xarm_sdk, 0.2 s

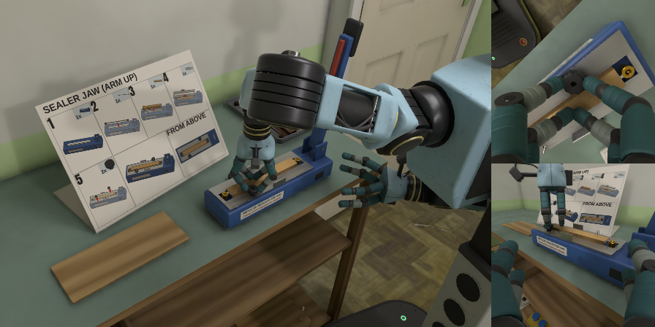R 205 196 93, 56 83 -2, 83 -56 1, 112, tips 19 -66 131, 19 66 131, -19 66 131, -19 -66 131. L 280 398 88, 0 0 -100, 43 90 0, 18, tips 19 18 131, 19 -17 131, -19 -5 127, -19 7 127. Base. Camera -430 750 757, 71 -33 -62, -39 -92 4
right.set_servo_cartesian([205.2, 195.9, 92.6, 157.6, -89.1, 78.6])
right.set_gripper_position(850)
right.move_thumb(18.6, -65.9, 131.1)
right.move_index(18.6, 65.7, 131.2)
right.move_middle(-18.6, 65.7, 131.2)
right.move_ring(-18.6, -65.8, 131.2)
left.set_servo_cartesian([279.7, 398.5, 87.7, 179.9, -0.3, 154.2])
left.set_gripper_position(139)
left.move_thumb(18.8, 17.8, 130.6)
left.move_index(18.6, -16.7, 131.1)
left.move_middle(-18.6, -4.8, 126.6)
left.move_ring(-18.6, 6.6, 126.7)
base.move(0.0, 0.0, 0.0)

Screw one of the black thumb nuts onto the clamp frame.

right.set_servo_cartesian([205.3, 195.7, 92.6, 153.5, -89.1, 82.7])
right.move_thumb(18.6, -65.8, 131.2)
right.move_ring(-18.6, -65.7, 131.2)
left.set_servo_cartesian([276.1, 392.4, 88.1, 179.9, -0.3, 132.7])
left.set_gripper_position(25)
left.move_thumb(18.6, 2.6, 125.1)
left.move_index(18.6, 7.4, 120.2)
left.move_middle(-18.6, 5.6, 120.8)
left.move_ring(-18.6, -3.3, 121.7)
base.move(-0.1, 0.0, 0.0)
